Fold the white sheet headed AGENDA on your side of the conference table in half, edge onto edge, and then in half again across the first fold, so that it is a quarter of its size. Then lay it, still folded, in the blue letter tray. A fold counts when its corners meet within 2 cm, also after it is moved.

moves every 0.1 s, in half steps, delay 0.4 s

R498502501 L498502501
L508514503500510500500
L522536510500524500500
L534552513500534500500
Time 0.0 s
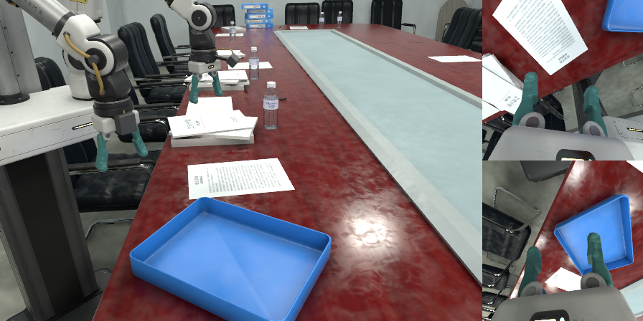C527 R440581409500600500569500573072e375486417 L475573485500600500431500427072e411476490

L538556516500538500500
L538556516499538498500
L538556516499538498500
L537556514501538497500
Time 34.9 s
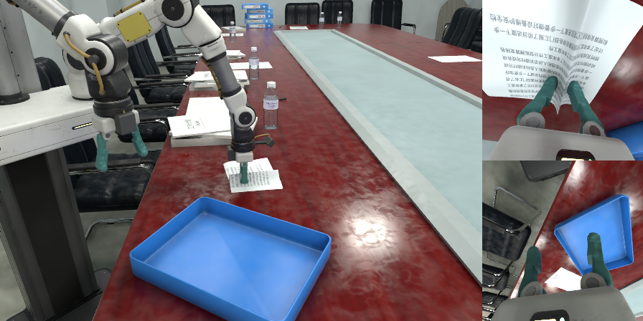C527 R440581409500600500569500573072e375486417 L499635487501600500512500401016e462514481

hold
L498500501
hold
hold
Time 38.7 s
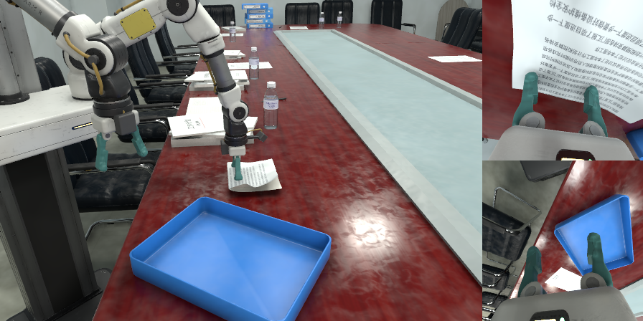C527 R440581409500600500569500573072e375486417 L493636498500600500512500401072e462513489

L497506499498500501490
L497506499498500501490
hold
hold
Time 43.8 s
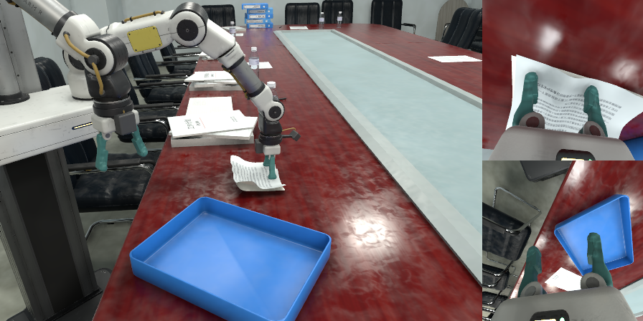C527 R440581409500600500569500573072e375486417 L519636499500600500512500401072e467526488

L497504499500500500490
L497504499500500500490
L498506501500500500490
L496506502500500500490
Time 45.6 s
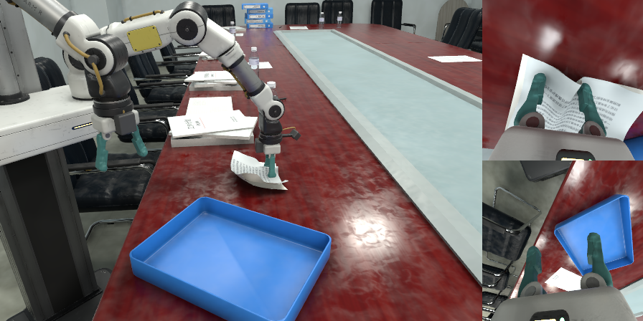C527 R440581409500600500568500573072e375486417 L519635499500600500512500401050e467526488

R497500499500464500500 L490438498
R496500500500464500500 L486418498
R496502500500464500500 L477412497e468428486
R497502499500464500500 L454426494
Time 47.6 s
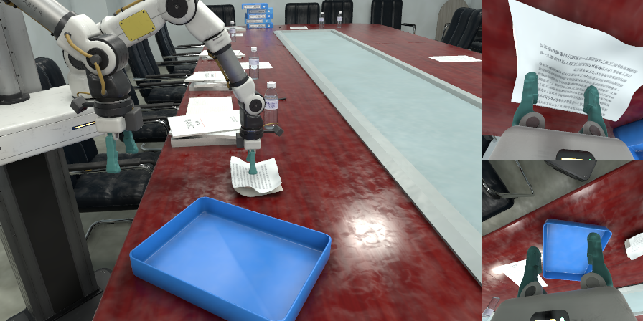C527 R440581409499600500513500599072e375486415 L505631496500600500507500400072e462513486

L497506499500500500490
L498504501
L497502499500500500490
hold
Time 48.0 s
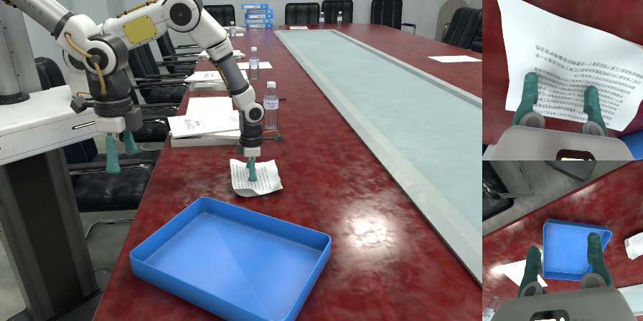C527 R440581409500600500513500599072e375486414 L505636496500600500507500400072e464518486

hold
L498504501500502500490
hold
L497506499498500501494
hold
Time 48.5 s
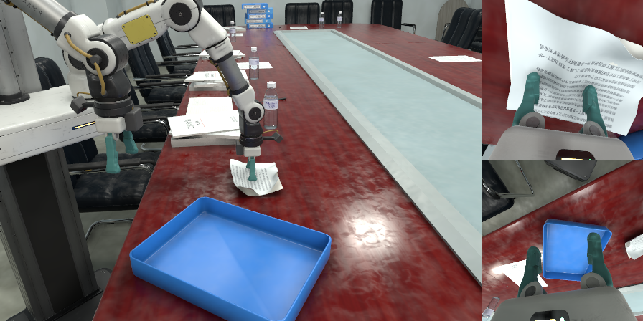C527 R440581409499600500513500599072e375486415 L504635496500600500507500400063e464517486

hold
hold
hold
L498498496500500500509
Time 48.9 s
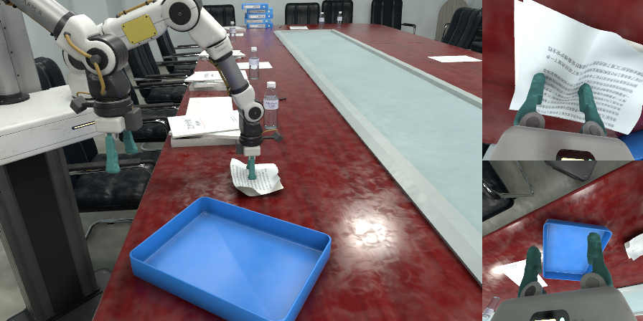C527 R440581409499600500513500599072e375486414 L504635497500600501506501400051e464517486

L497486497500500500521
L496460500
L487438499
L460436498
L437454495
L444500497
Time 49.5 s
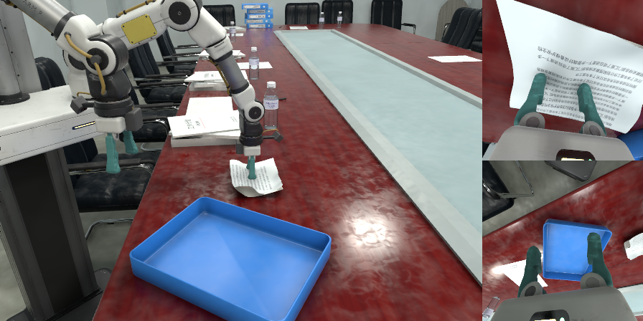C527 R440581409499600500513500599072e375486414 L504634496500600501506501400054e463516486

L468542497
L485560500498500501500
L491556500
L493542499
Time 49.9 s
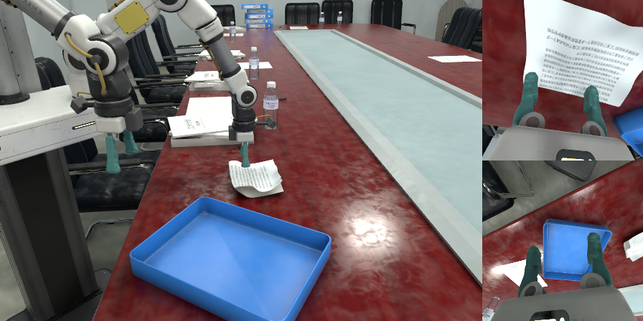C527 R440581409499600500513500599072e375486415 L498623496500600501506501400072e457505485

L495532498
L497518499
L498508501500500500490
L498504501500500500500
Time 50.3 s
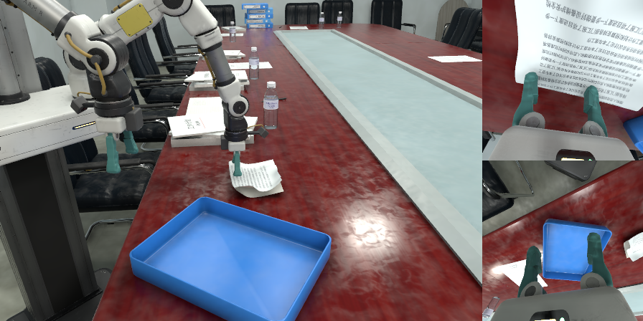C527 R440581409499600500513500599072e375486415 L493632496500600500506500400072e460510487

L498504501500500500490
L498502501
L498502501500500500490
L498504501500500500490
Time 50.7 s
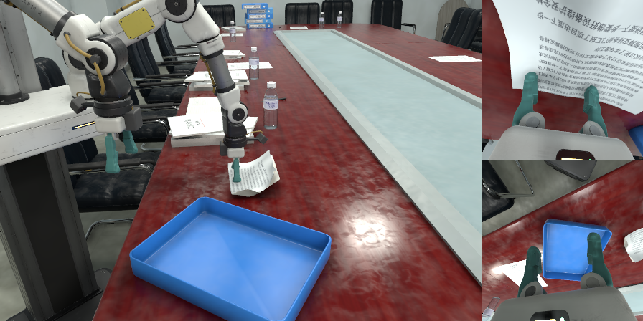C527 R440581409500600500513500599072e375486414 L493635495500600500506500400072e462513488

hold
hold
L498506501500500500495
hold
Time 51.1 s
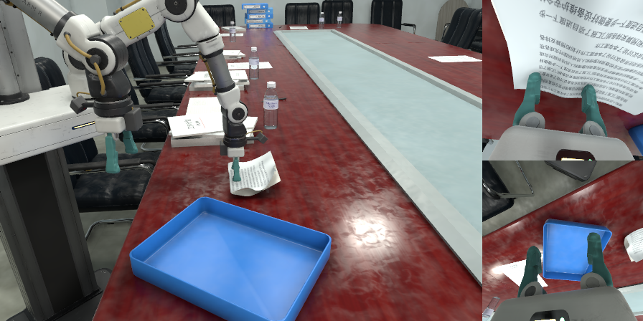C527 R440581409499600500513500599072e375486414 L493635495500600500506500400063e462512488

L498506501
hold
hold
hold
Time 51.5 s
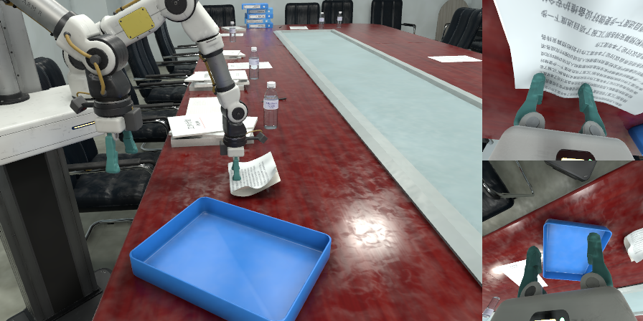C527 R440581409499600500513500599072e375486414 L493635495501600500506500400052e461512488

hold
hold
hold
L498506501501500502490
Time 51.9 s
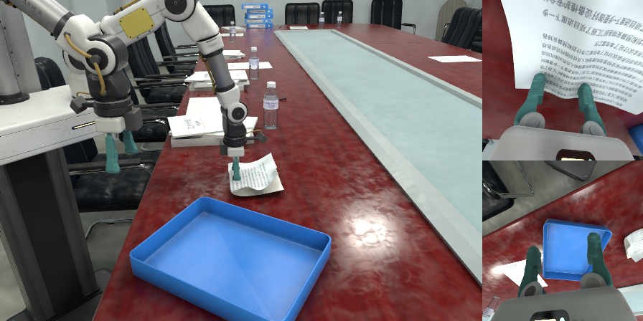C527 R440581409499600500513500599072e375486414 L493635495501600500506500400051e461512488

L498506501501500502490
L498506501500500500490
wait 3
L498506501501500502490
L498506501501500502490
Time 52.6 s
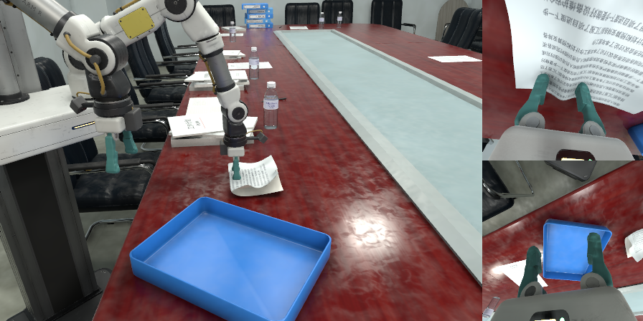C527 R440581409500600500513500599072e375486414 L493635495500600500506500400042e461512488

hold
hold
hold
hold
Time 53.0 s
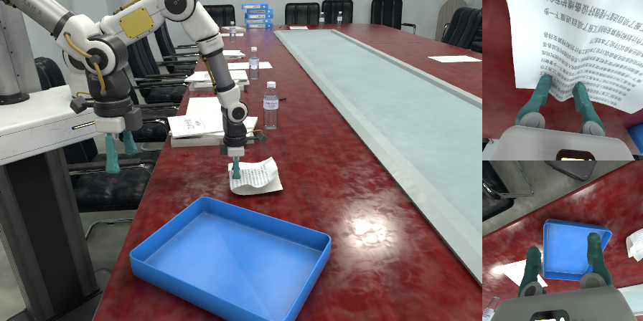C527 R440581409499600500513500599072e375486414 L493635495500600500506500400033e461512488

L499508503500500500494
L499510503500500500490
L498510501502500499490
L498510501502500499490
hold
L496508502500500500505
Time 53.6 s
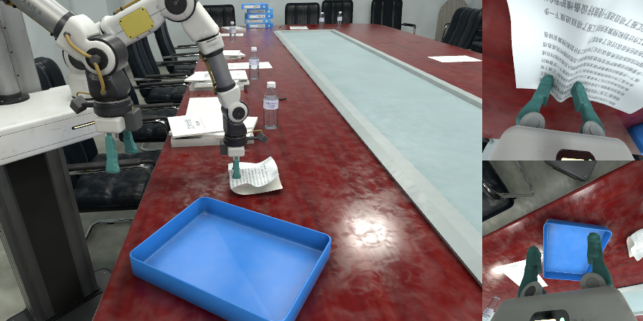C527 R440581409500600500513500599072e375486414 L493635495500600499506499400024e461512488

hold
L498508501
hold
hold
hold
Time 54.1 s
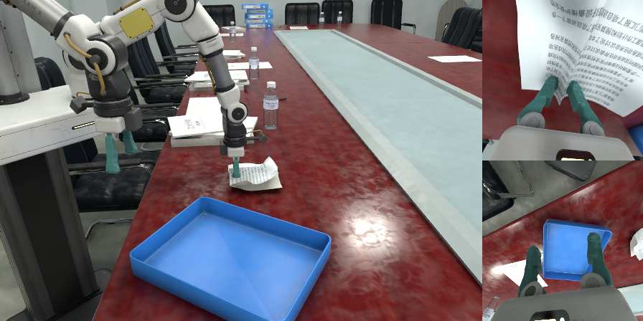C527 R440581409499600500513500599072e375486414 L493635495501600500506500400014e461512488

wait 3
L498508501501500502491
L498506501501500502491
L498504501498500501491
L498502501
L498500501500500500493
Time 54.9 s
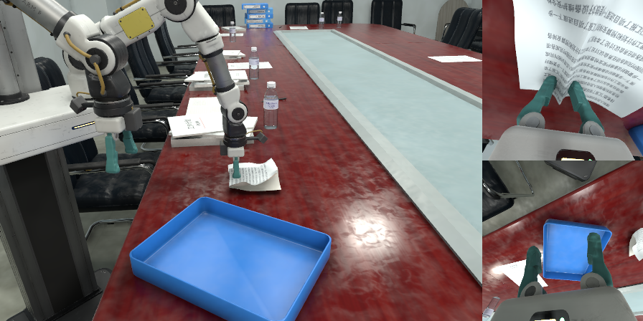C527 R440581409500600500513500599072e375486414 L493635495501600500506500400019e461512487

L498492501500500500495
L498464501500500500495
L498432501500500500495
L497404499
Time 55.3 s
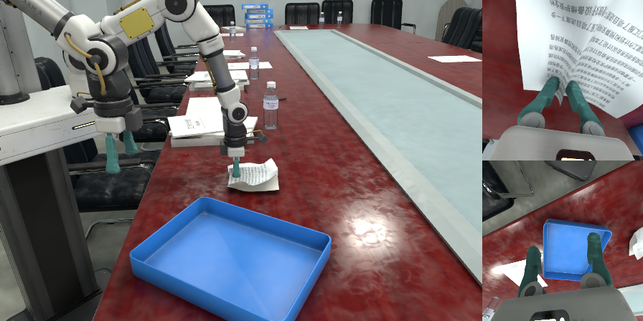C527 R440581409499600500513500599072e375486415 L493635495500600500506500400011e461512488

L497400499
L497432499
hold
L498498501
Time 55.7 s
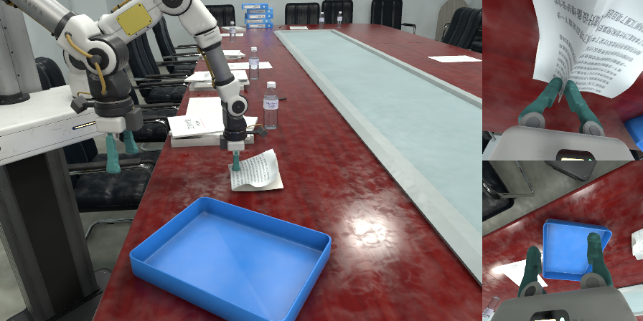C527 R440581409499600500513500599072e375486414 L493628496500600500506500400003e458507487

hold
hold
hold
hold
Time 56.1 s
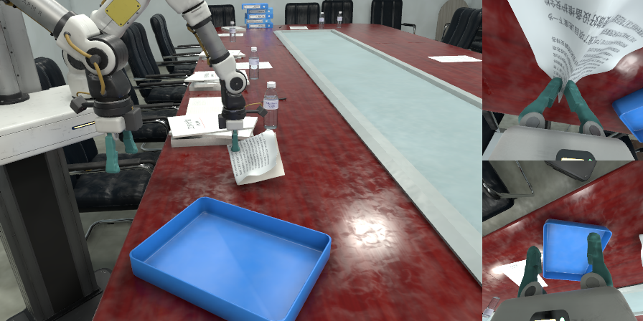C527 R440581409499600500513500599072e375486414 L493614495500600500506500400003e451497486

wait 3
L500506500
L500530500
L498556501
L497564499
L498554501500498500517
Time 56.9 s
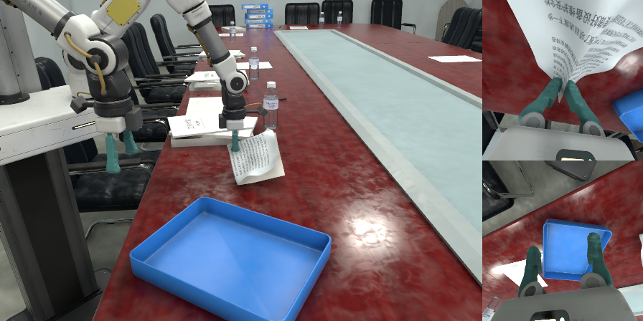C527 R440581409499600500513500599072e375486414 L493614496500600500506500400003e451497486

L497532499
L498506501499500498540
L497482499499500498540
L498466501500500500540
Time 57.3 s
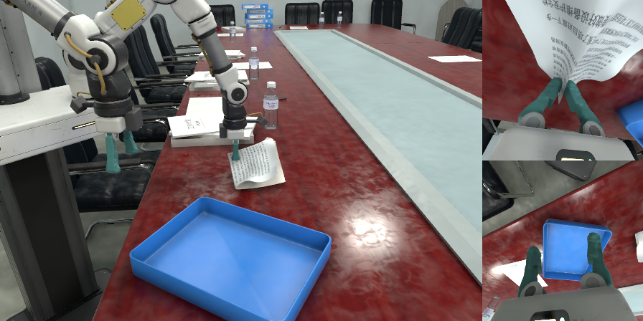C527 R440581409499600500513500599072e375486415 L493623496500600500506500400003e456503486

L500446500500500500540
L504430500
L527424501
L552430503
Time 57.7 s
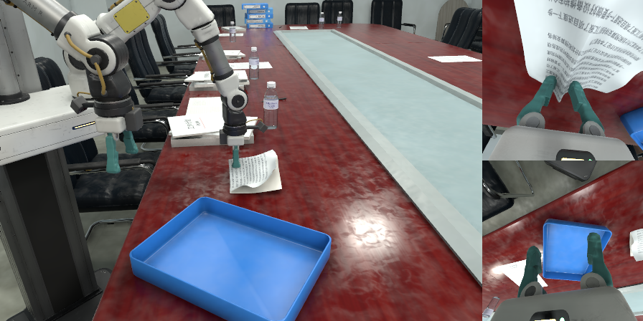C527 R440581409499600500513500599072e375486414 L493626496500600500506500400032e457505487

L566452506
L563474505
L538490503
L513498501
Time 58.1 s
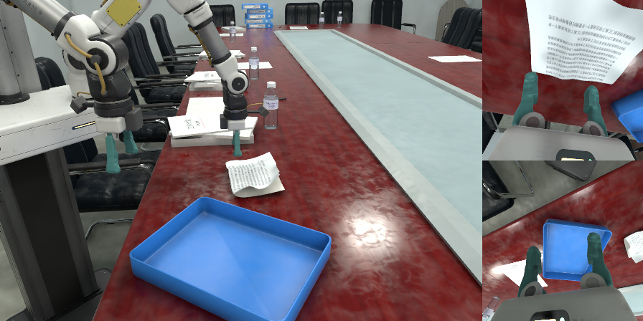C527 R440581409499600500513500599072e375486415 L495613496500600500506500400072e451497486

hold
hold
hold
hold
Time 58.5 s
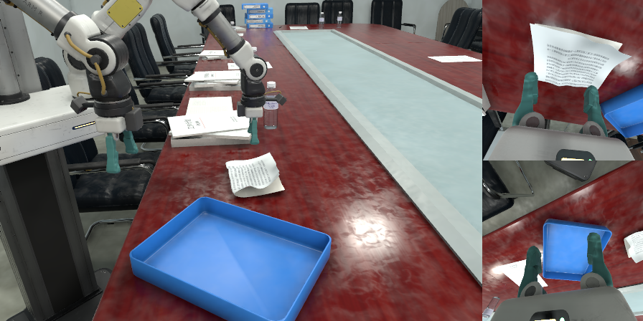C527 R440581409499600500513500599072e375486415 L506606496500600500506500400072e452499485

L516538502500496500500
L534576502500492500500
L538598503500490500500
L531592501
L518580501501496497500
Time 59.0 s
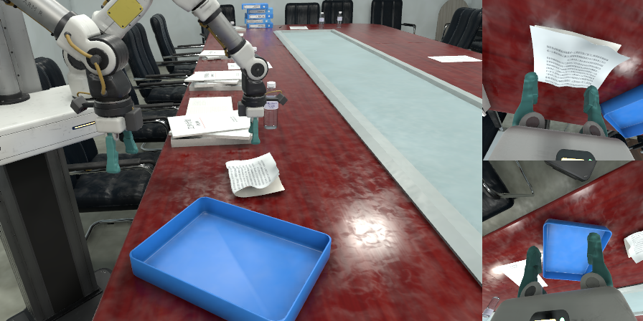C527 R440581409499600500513500599072e375486414 L507606496500600500507500400072e452499485

L509566500
L504554500
L503540501
L500532500
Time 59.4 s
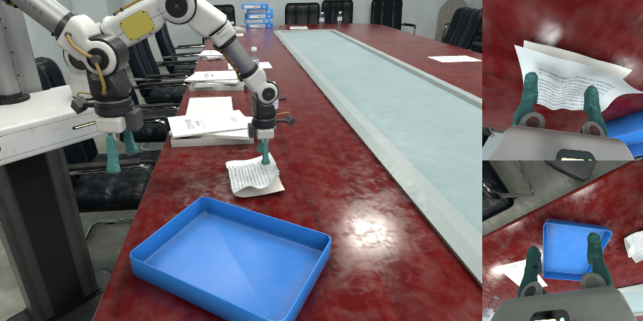C527 R440581409499600500513500599072e375486415 L514624497499600500512500401072e462513486

L498524501
hold
L498508501500500500500
hold
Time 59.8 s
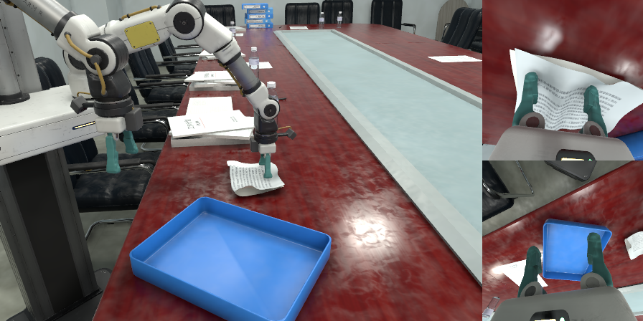C527 R440581409499600500513500599072e375486415 L515634497500600500512500401072e465522486

L498506501500500500490
hold
L498504501500500500490
L497504499500500500490
L497506499500500500490
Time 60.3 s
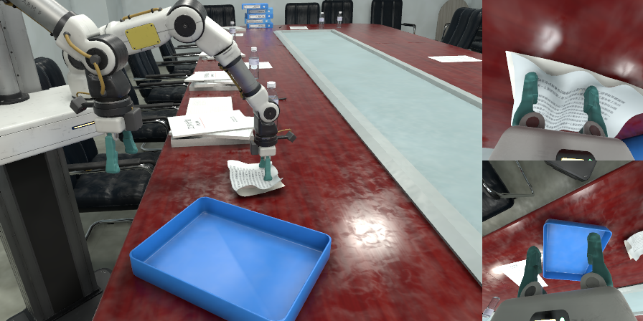C527 R440581409500600500513500599072e375486415 L515635497500600500512500401072e466524486

L497506499
L498508501500500500495
hold
hold
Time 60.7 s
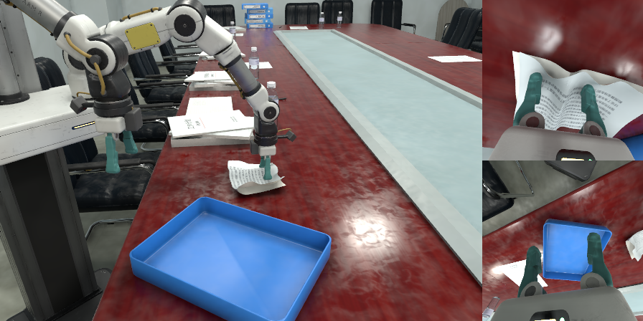C527 R440581409499600500513500599072e375486415 L515635497500600500512500401057e466523486

hold
hold
L498508501501500502490
hold
